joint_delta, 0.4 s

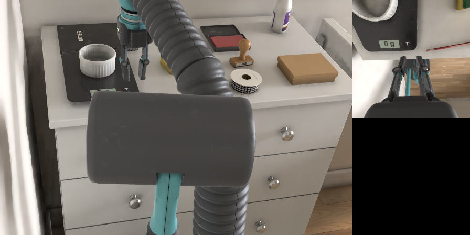R joints -15 0 70 0 109 15, 438 104 965, 0 0 -100, 0 -100 0, 24. Torso joints 155. Camera -481 292 1569, 75 -24 -61, -25 -97 8

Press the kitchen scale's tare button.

R506451530500521494568
